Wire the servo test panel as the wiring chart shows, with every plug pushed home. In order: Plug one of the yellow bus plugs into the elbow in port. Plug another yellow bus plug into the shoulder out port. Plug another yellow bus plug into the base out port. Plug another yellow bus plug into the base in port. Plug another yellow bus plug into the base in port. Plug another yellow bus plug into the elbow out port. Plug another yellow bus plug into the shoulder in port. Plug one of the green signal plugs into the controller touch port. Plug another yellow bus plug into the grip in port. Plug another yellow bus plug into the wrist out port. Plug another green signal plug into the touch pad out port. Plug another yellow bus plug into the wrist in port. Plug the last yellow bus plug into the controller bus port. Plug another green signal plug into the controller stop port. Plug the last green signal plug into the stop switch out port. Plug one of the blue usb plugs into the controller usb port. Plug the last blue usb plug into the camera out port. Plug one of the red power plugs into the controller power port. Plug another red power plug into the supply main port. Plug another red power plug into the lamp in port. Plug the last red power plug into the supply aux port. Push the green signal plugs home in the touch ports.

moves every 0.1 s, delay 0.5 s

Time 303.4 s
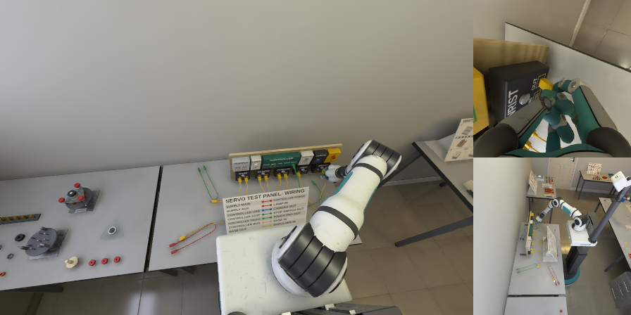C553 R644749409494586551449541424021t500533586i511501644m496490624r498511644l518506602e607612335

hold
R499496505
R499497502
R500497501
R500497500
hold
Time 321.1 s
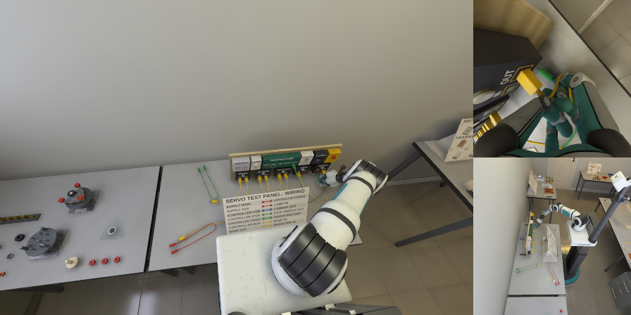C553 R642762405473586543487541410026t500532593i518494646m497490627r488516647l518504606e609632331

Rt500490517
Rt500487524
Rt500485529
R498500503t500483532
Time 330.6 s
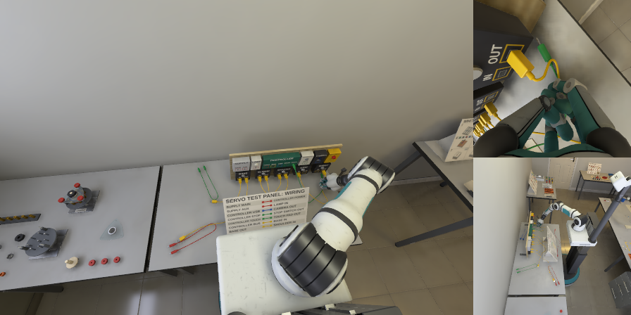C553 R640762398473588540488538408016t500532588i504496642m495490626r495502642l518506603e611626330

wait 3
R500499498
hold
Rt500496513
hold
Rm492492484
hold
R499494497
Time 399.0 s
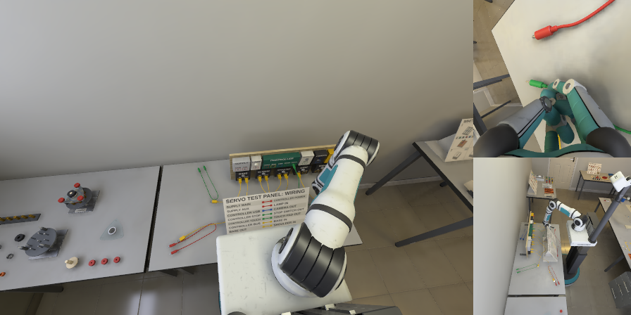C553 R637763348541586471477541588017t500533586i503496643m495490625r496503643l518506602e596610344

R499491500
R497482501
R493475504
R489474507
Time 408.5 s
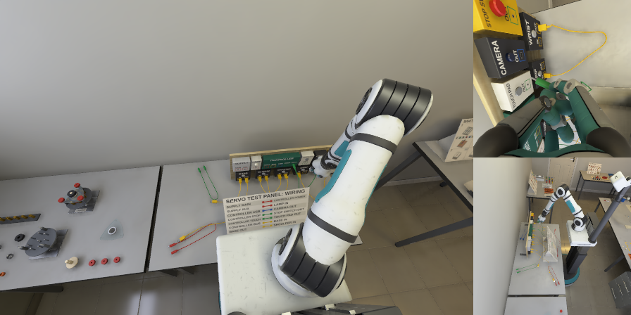C553 R613710388511594533422529445018t500532586i506497644m495490625r495504644l518506601e583560329

R499514502
R500506500
hold
hold
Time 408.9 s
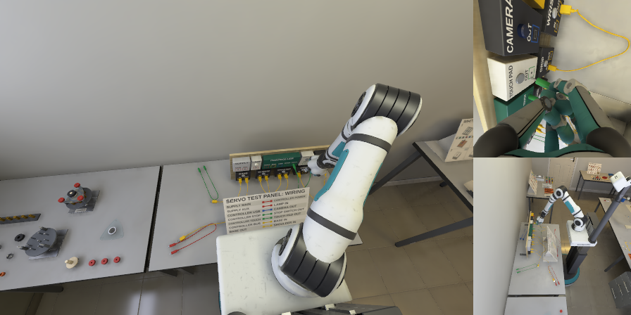C553 R607716395501593537443531424018t500533586i506497644m495490625r495504644l518506601e584564333

hold
hold
hold
hold
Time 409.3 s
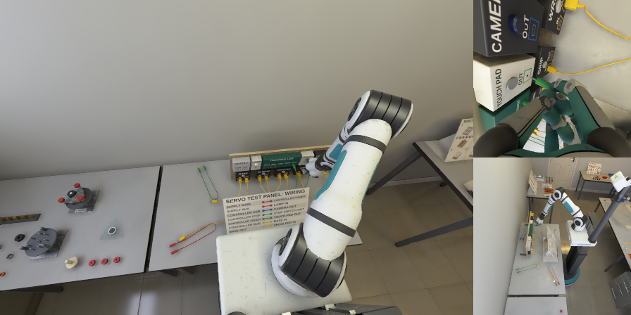C553 R607721396499593538446532422018t500533587i506497644m495490625r495504644l518506601e586570336

hold
hold
hold
hold
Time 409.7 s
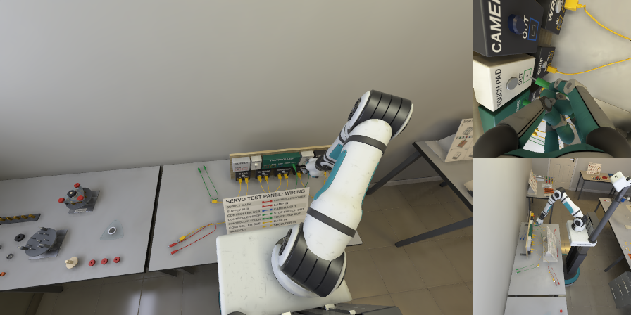C553 R607721396499592538446532422018t500532586i506497644m495490625r495504644l518506602e586570336

hold
hold
hold
R499500502498498500500
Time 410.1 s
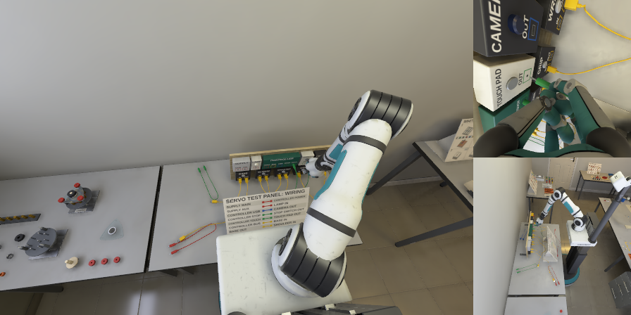C553 R607721396499592538446532422018t500533586i506497644m495490625r495504644l518506601e586570336

R499500504497497500500
R499500504498498500500
R499500502498498500500
R499499502
R500499502
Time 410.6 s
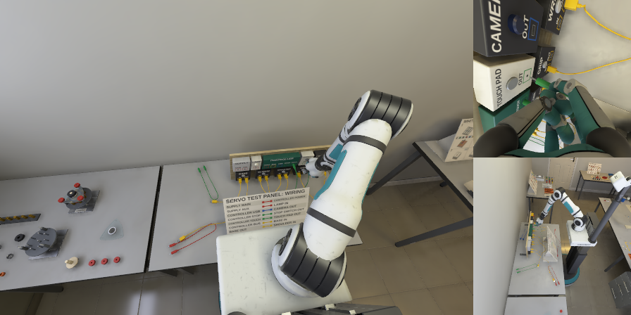C553 R607721396499593538446531422018t500532586i506497644m495490625r495504644l518506602e586570336

R499499502
R499499502
hold
R499499501
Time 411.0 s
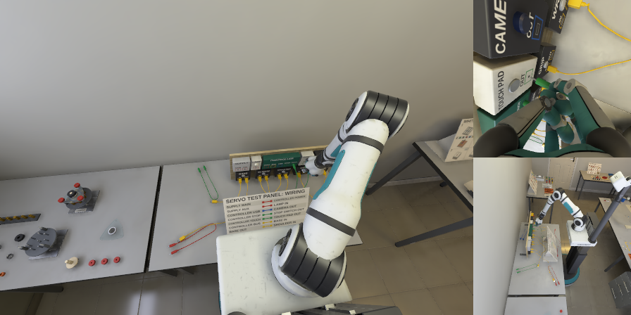C553 R606722398498594534449528419018t500533586i506497644m495490625r495504644l518506601e585572337

R499499501
R499499502
hold
hold
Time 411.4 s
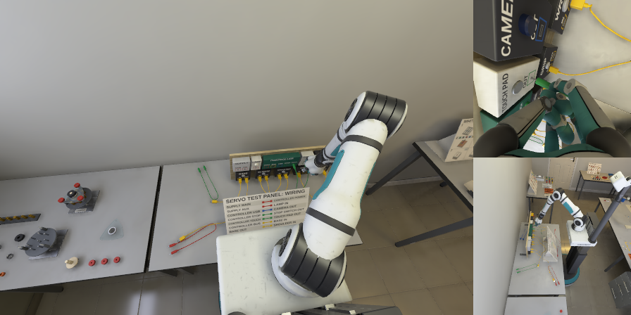C553 R606722399498594534449528419018t500532585i506497644m495490625r495504644l518506602e585572338

R500499500
hold
hold
hold
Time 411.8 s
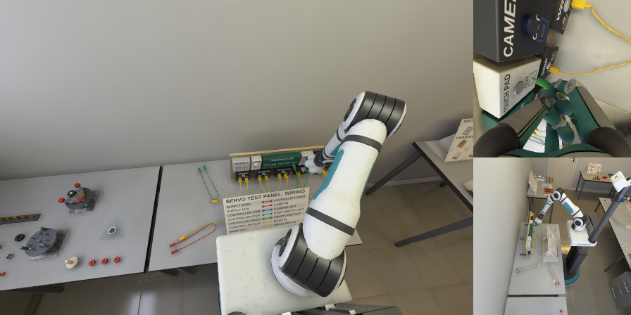C553 R606722400498594534449528419018t500533586i507498644m495490625r496505644l518506601e585572338

R500498501
R499498503
R499498504
R499499504
R499499505
R499499505
R500498505
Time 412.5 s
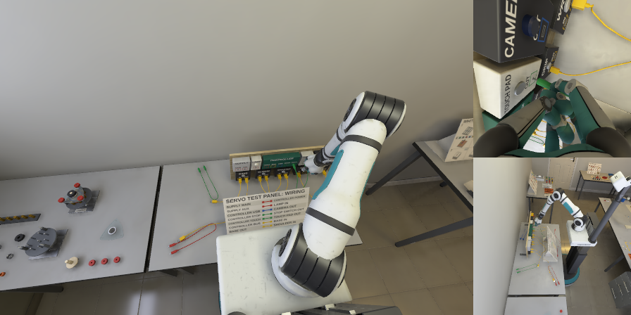C553 R606722400498594534449528419018t500533586i507499644m495490625r497506644l518506601e585572338

R499498506
R499499507
R499499507i484501490r507486490
R499499508r506485490
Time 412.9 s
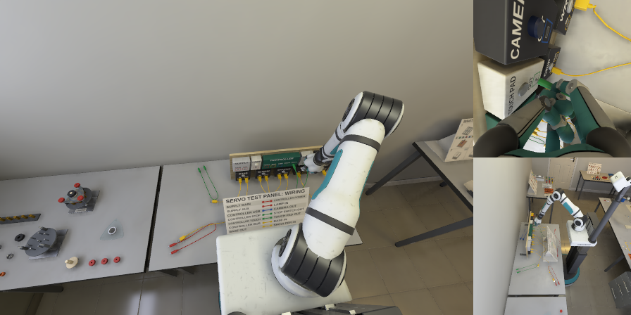C553 R606722402498594534449528419019t500533587i509501644m495490625r498508645l518506601e584573339

R499498509
hold
hold
R500499507
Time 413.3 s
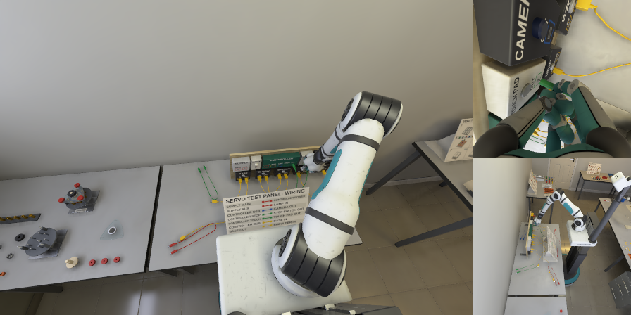C553 R606721403498594533449528419020t500532586i510503645m495490625r500510645l518506602e584573340

hold
hold
hold
R500498508
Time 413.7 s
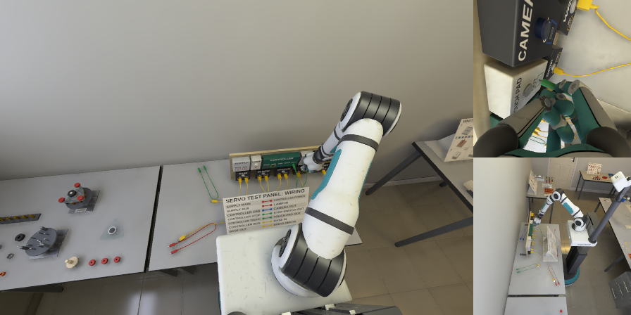C553 R605721404498594533449527418021t500533587i512505645m495490625r500511645l518506601e583573340

hold
R500498509
R501498510
R500498510
hold
R500498509
hold
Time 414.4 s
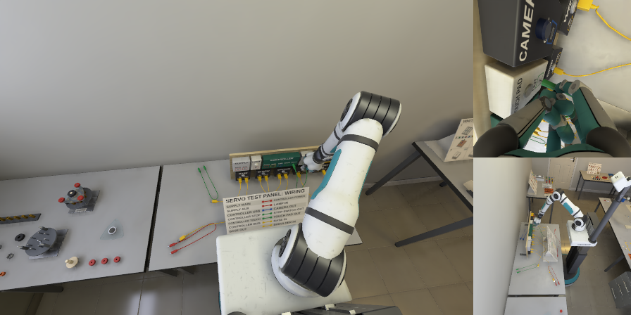C553 R605721404498594533449527418021t500533586i512505645m495490625r500511645l518506601e583573340

hold
hold
hold
R500499505
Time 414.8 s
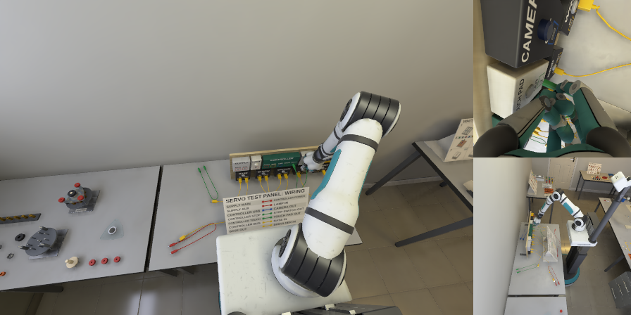C553 R605721405498594533449527418022t500532586i513506645m495490625r501512645l518506601e583573340

R500499502
R500499500
R499499500
R499499501
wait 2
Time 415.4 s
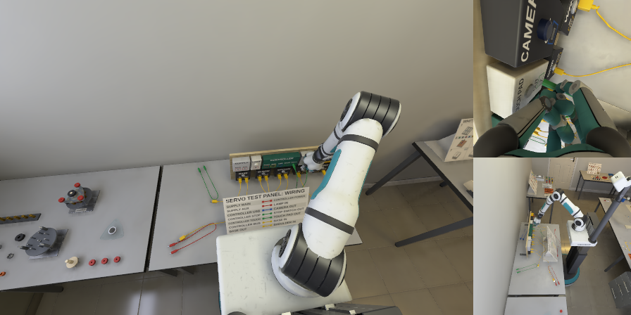C553 R605721404498594533449527418021t500533586i513505645m495490625r500511645l518506601e583573340

hold
hold
Ri510497500r494508501
hold
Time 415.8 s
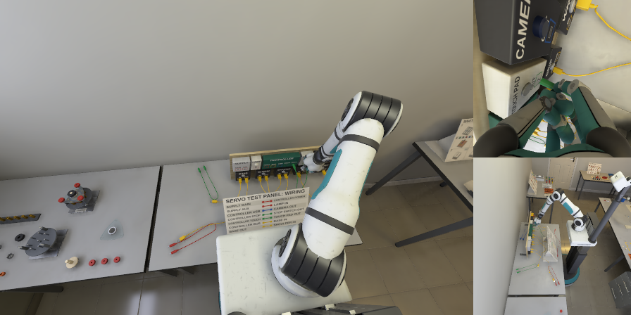C553 R605721403498594533449528418019t500532585i511502645m495490625r498508645l518506601e583573339

Rr494508500
Ri510495500r494508500
Ri504495501r495505501
Ri500496501r496502502
R500499498i498497502r497499502
Ri497499501
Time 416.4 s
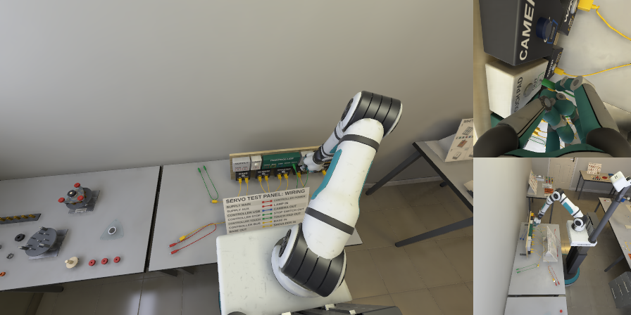C553 R605721403498594534449528419023t500533586i517500644m495490625r495513645l518506601e583573339

Ri498499501
hold
hold
hold
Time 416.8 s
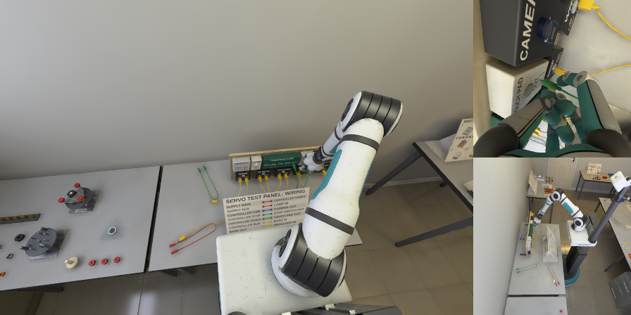C553 R605721403498594534449528419028t500532585i522495646m495490625r489518646l518506601e583573339

hold
R500499499
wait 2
R499501496503500501500
R500503495506499501500
R502504494507499501500
R502504494508499501500
R502504494508499501500
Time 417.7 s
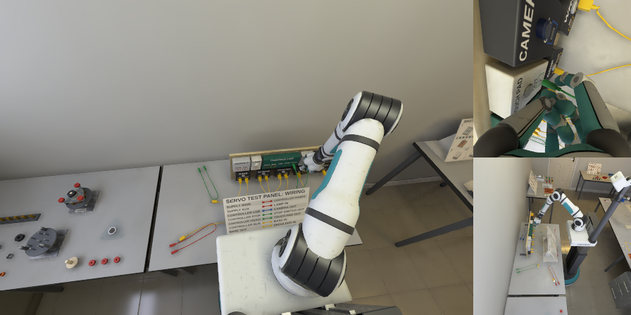C553 R605721403498594534449528419027t500532585i520494647m495490625r488517647l518506601e584573339

R502503495507499501500
R501501497506499501500
hold
R500500498
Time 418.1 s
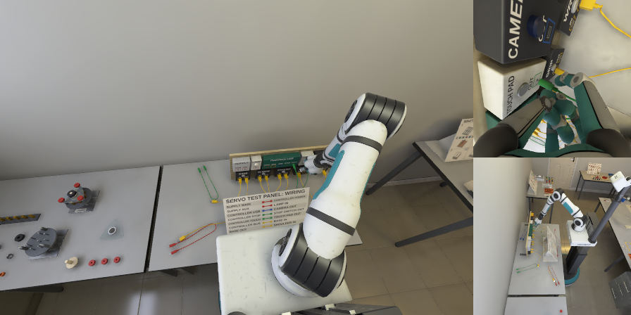C553 R606723402496591541449534421027t500533586i520494647m495490625r488517647l518506601e586573338

hold
R499499499
hold
hold
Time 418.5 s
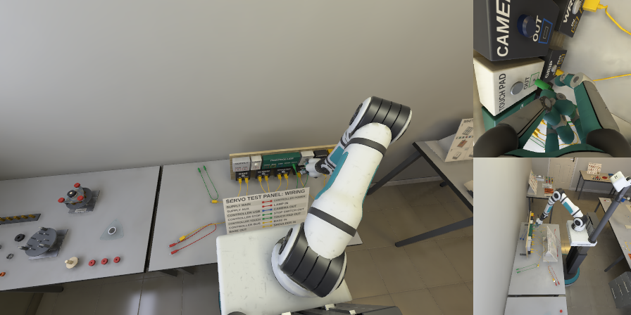C553 R606724401494586550450540424027t500532585i520494647m495490625r488517647l518506601e589575337

Rr501498500
Ri486504495r509487495
Ri484505493r510486493
Ri484505493r510486492
Ri485505491r510487490
Ri484506490r511487489
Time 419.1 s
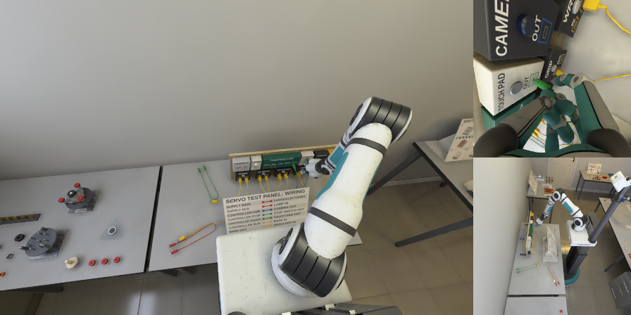C553 R606724401494586550450541424027t500533586i520494647m495490625r488517647l518506601e590576337

hold
hold
hold
hold
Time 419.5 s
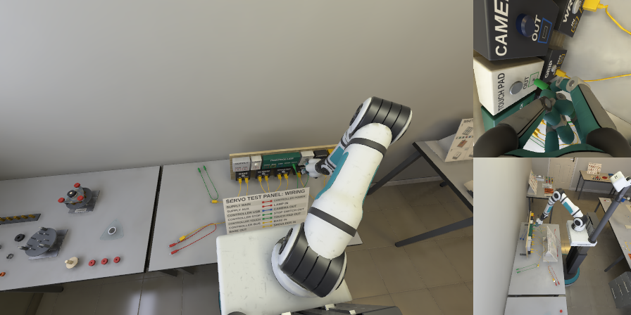C553 R606724401494586550450540424019t500532585i509497643m495490625r495506643l518506601e590576337

hold
hold
R499497502
R499496505
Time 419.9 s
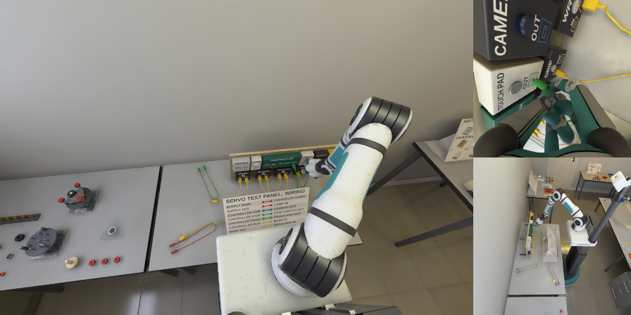C553 R606724400494587550450540424018t500533586i507497643m495490625r495505642l518506601e590576337

R499496507
R499497508
R500497508
R500495509
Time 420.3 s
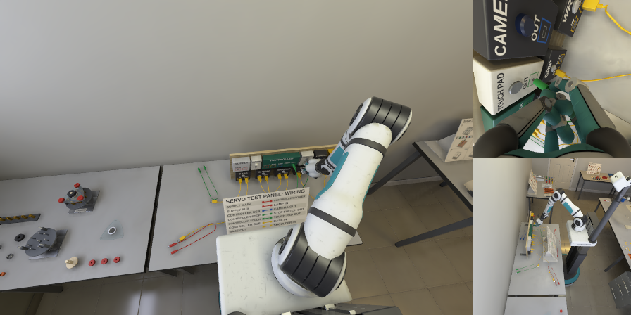C553 R606724401494587550450540424018t500532585i507497643m495490625r495505642l518506601e590576337

R500495510
R500496511m492492484
R500496511
R500496512
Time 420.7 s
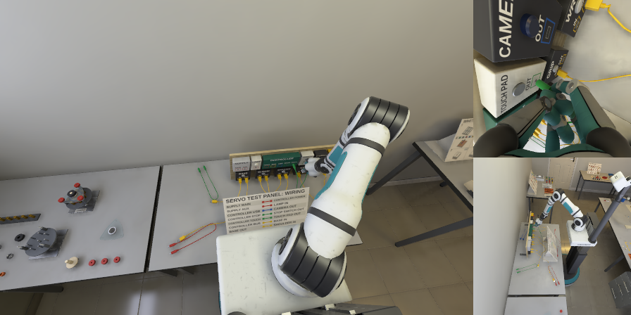C553 R606724402494587549450540423017t500533586i507501643m495490625r499505641l518506601e589576338

hold
hold
hold
R499500501500500500500
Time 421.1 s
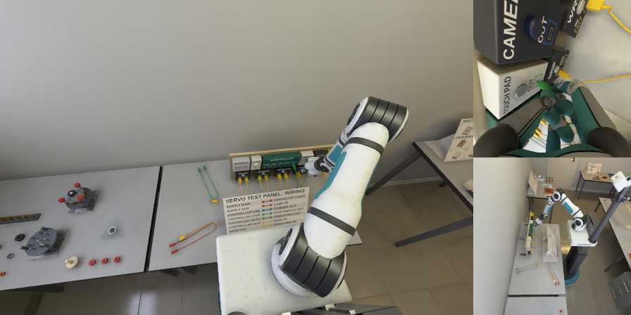C553 R606724404494587549450540423019t500532586i509503643m495490625r501508641l518506601e588576339

hold
hold
hold
hold
hold
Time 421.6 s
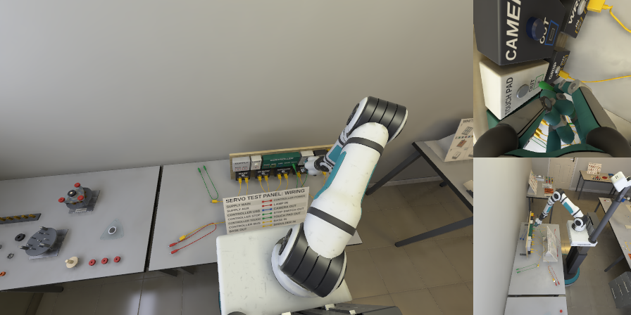C553 R606724404494587549450540423020t500533586i510504643m495490625r502509642l518506601e588576339

hold
R501495509502500500500
R501493514503499499500
R501493514
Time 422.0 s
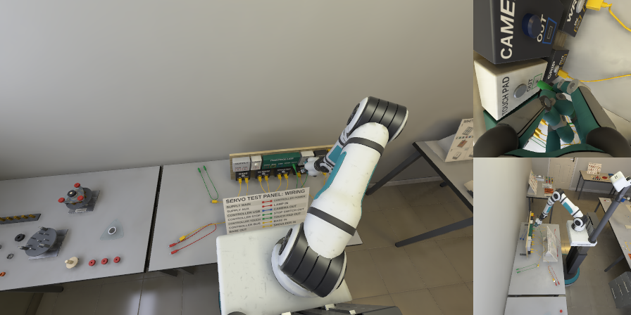C553 R606724403494587548449539423019t500533586i509502643m495489624r500507641l518506601e588576338

hold
R500495511
R500500501500500500500
hold
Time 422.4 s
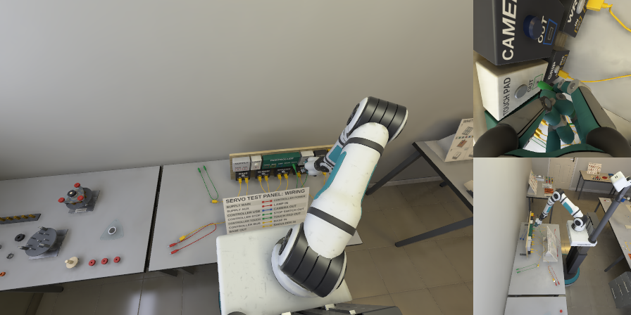C553 R606724404494587549449539423019t500533586i509503643m495489625r502508641l518506601e588576339

hold
Ri484501489r505486490
hold
hold
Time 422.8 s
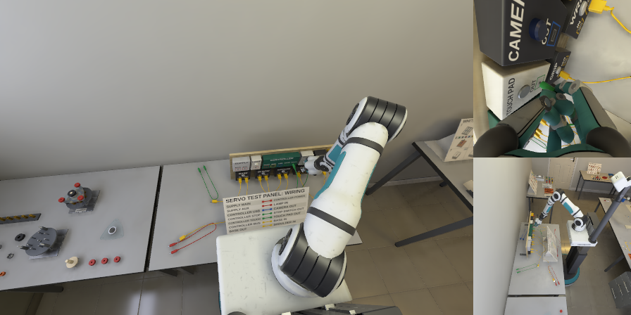C553 R606724405494587549450540423021t500533586i511505643m495490625r503510642l518506601e588576339

hold
hold
R500495509502500500500
R500493514
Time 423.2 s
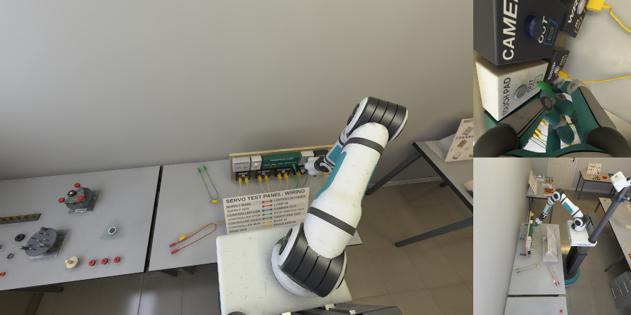C553 R606724403494587549450539423019t500532585i509503643m495489624r501508641l518506601e588576339

R500493514
R500494512m490491482
hold
hold
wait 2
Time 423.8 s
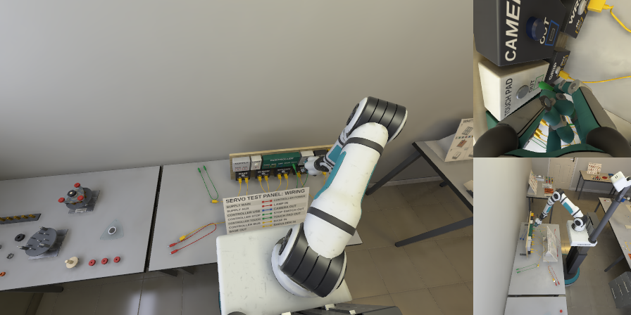C553 R606724405494587549450540423021t500533586i510505643m495489625r502510642l518506601e588576339

hold
hold
R500496510
R500497510
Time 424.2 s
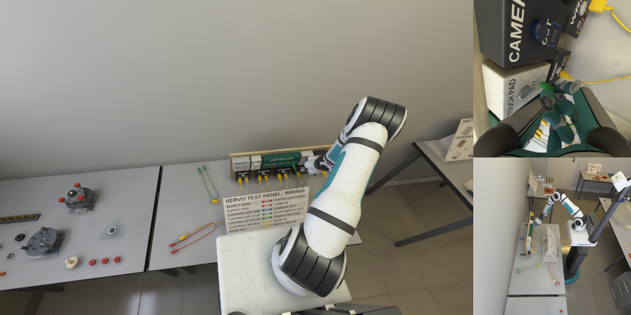C553 R606724405494587549450540423022t500533586i511506643m495490625r503511642l518506601e588576339

hold
R499497511
hold
R499497512
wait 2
